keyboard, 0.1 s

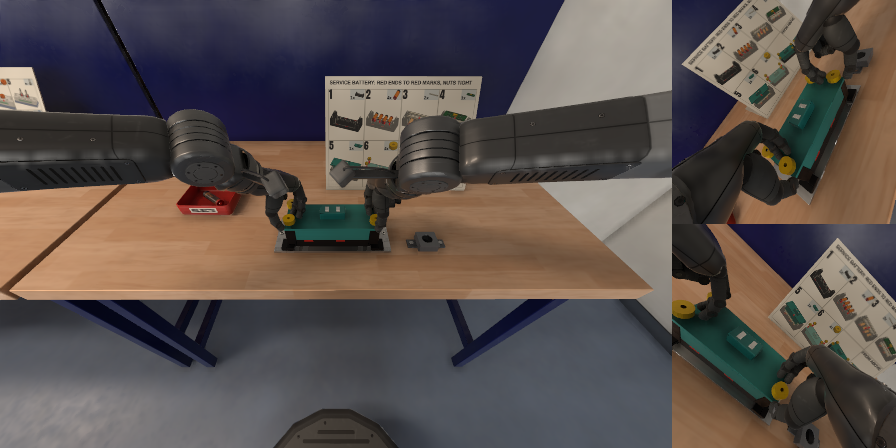R 85 328 344, 1 100 0, -11 0 99, 34, tips 15 22 125, 24 71 125, 6 71 125, -10 40 66, -21 39 59. L -101 330 343, 0 100 -1, -53 -1 -85, 34, tips 15 -22 124, 24 -71 126, 6 -71 125, -10 -41 65, -21 -39 60. Base. Head 0 36. Camera 413, 0 71 70, 100 0 0

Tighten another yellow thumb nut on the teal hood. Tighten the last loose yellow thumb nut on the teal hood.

R> q9 L> s1 q9
